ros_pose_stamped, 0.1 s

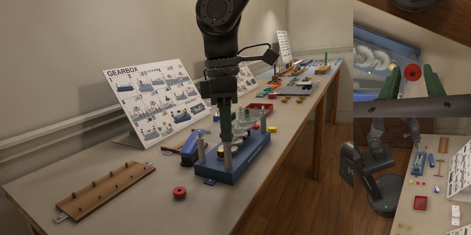R 402 -104 118, 0 0 -100, 10 100 0, 36. Base. Camera 437 336 287, 14 -95 -28, -99 -11 -12
pose: {position: {x: 0.4016, y: -0.1036, z: 0.1179}, orientation: {x: 0.049, y: 0.999, z: 0.000, w: 0.001}}
gripper: {position: 0.0365}
base: {forward: 0.0000, left: 0.0000, turn_left: 0.000}

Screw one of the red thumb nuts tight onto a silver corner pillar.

pose: {position: {x: 0.4018, y: -0.1038, z: 0.1175}, orientation: {x: -0.211, y: 0.977, z: 0.000, w: 0.000}}
